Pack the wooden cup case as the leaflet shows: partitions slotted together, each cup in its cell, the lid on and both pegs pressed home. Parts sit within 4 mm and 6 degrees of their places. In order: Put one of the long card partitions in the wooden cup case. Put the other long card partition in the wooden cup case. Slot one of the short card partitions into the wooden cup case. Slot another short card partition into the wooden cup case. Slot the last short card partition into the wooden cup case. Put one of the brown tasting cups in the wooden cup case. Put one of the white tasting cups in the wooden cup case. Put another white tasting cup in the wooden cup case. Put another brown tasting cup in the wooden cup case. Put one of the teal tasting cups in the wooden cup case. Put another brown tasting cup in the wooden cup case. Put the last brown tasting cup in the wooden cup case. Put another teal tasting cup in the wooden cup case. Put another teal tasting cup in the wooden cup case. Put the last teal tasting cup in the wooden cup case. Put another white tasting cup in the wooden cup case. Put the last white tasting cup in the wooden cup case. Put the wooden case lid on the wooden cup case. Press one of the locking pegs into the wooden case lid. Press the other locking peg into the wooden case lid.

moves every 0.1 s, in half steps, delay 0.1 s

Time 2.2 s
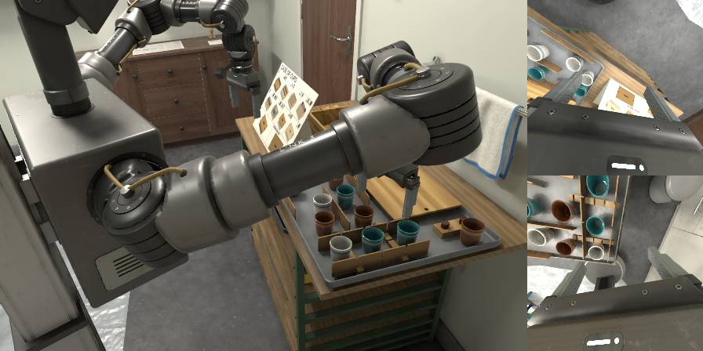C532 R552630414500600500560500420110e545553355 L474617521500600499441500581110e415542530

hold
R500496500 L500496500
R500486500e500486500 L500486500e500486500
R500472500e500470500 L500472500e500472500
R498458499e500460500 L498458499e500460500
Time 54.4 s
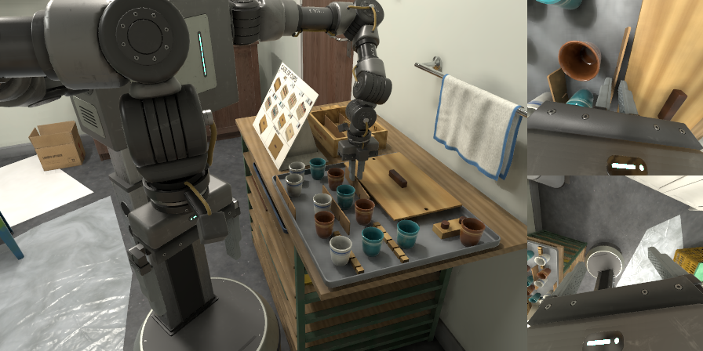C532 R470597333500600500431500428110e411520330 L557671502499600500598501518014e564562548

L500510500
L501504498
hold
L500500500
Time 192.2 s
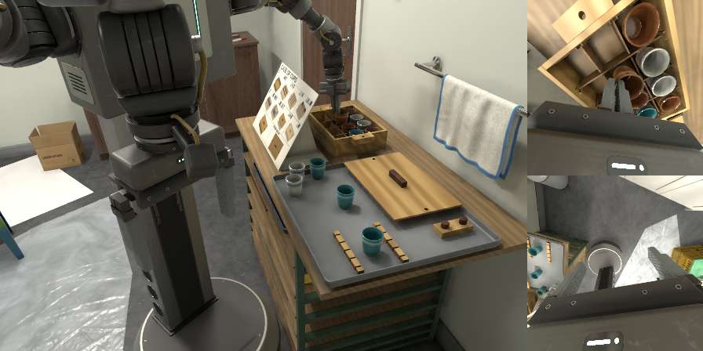C532 R470579333500600500431500428110e411502330 L558661608509600496586490450004e510545599

L499518498e488538499
L501514498e493530496
L501510498e497524497
L498506499
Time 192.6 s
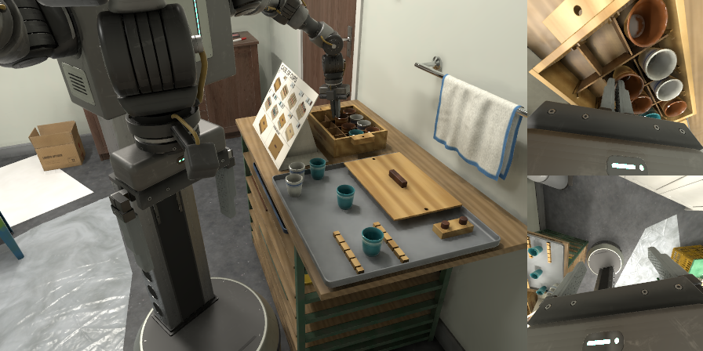C532 R470579333500600500431500428110e411502330 L558665608509600496586490450004e506554599

L500502500498500499500
L500498500
hold
L500500500
L500502500
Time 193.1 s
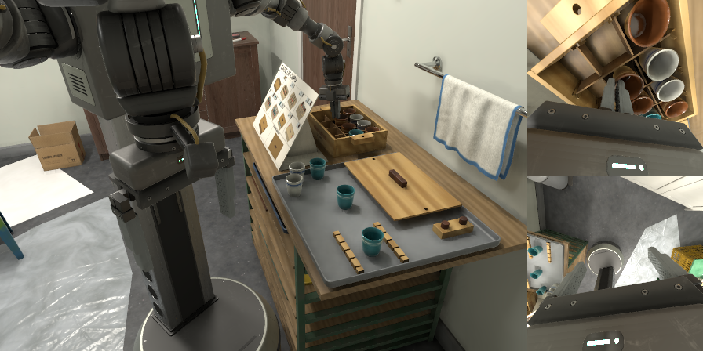C532 R470579333500600500431500428110e411502330 L558665608509599495586490450004e506556598

L500504500e499510498
L500506500e497514497
L501506498e499514498
L500504500e499512498
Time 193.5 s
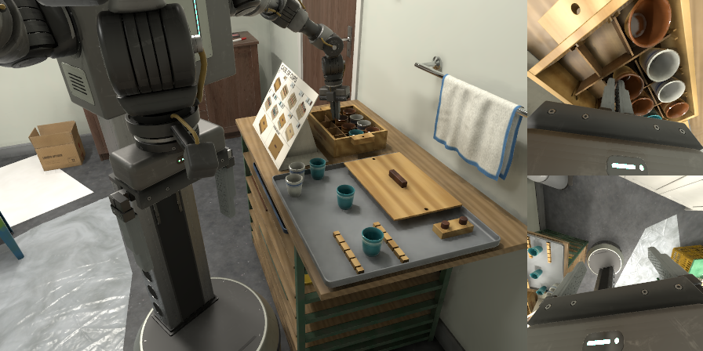C532 R470579333500600500431500427110e411502330 L558666608509599495586490450004e506558598

L500504500e499510498
Le498510499
L498502499
hold
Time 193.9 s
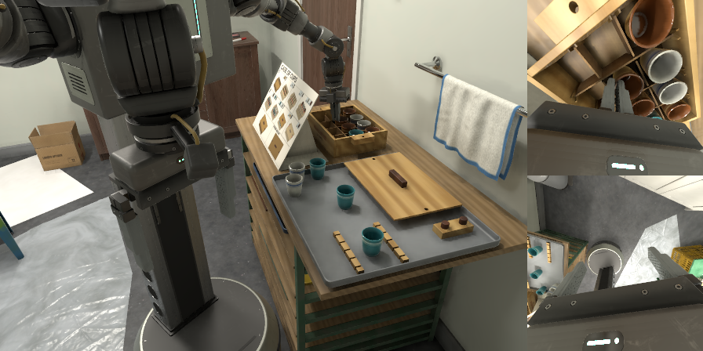C532 R470579333500600500431500428110e411502330 L558668607509599495586490450004e505560597

L500500500
hold
hold
L500500500500500500514
L500500500500500500510
